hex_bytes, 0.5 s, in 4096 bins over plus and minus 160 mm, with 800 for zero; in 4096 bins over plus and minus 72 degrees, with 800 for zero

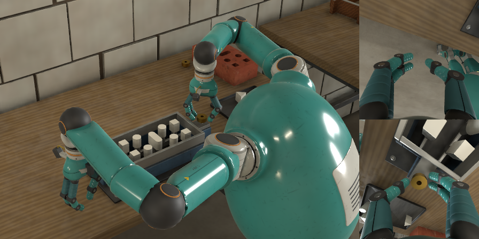R 95 1114 1598, 0 100 0, -95 0 31, 39, tips 0 -28 145, 12 27 147, -12 28 147. L -219 1029 1106, 1 100 0, 62 0 78, 24, tips 0 21 146, 12 -20 146, -12 -20 147. Base. Camera 2059, 1 58 82, 100 -2 0

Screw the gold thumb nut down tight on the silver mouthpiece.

7F87FF8027FD7FF1CAB0D800800800800800800800800800800800800800800800CFE800800800800800800800800800800800800
